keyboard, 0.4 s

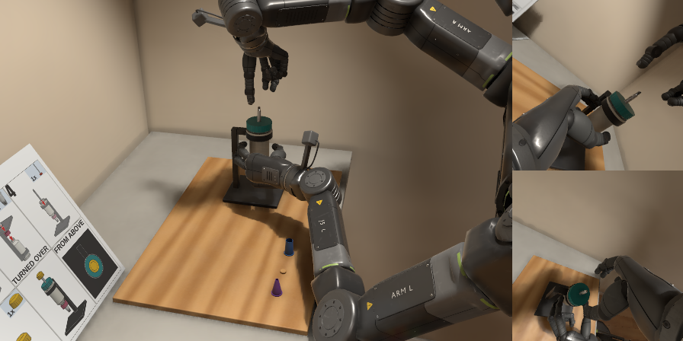R 5 429 1099, 1 100 0, 47 -1 89, 69, tips 15 5 124, 24 88 125, 6 89 126, -10 40 66, -21 39 60. L 2 562 1090, -7 9 99, 100 0 7, 55, tips 15 -11 124, 24 -81 126, 6 -82 125, -10 -41 62, -22 -40 56. Base. Camera 700, 0 49 87, 100 1 0

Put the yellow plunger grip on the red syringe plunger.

R> d32 r17 w5 q6 L> d4 r4 s35 x1 thumb 0 -1 0 ring 0 0 1 little 0 0 2
